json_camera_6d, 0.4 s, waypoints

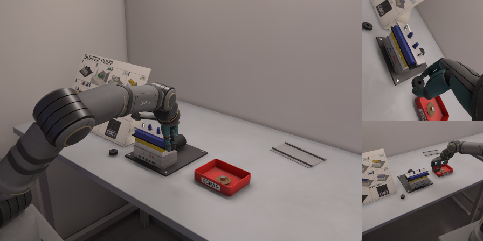R -31 74 1103, 1 93 37, 29 -36 89, 13, tips 13 22 104, 13 56 105, 5 38 52. Base. Camera 1459, 0 -92 -38
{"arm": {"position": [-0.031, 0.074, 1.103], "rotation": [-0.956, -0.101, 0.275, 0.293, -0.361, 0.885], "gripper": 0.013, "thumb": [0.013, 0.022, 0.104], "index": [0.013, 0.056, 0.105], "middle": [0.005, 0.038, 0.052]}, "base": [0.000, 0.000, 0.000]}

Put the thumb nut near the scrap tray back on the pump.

{"arm": {"position": [-0.046, 0.000, 1.147], "rotation": [-0.982, 0.079, -0.172, -0.189, -0.371, 0.909], "gripper": 0.000, "thumb": [0.015, 0.041, 0.098], "index": [0.016, 0.037, 0.098], "middle": [0.005, 0.038, 0.052]}, "base": [0.000, 0.001, 0.000]}
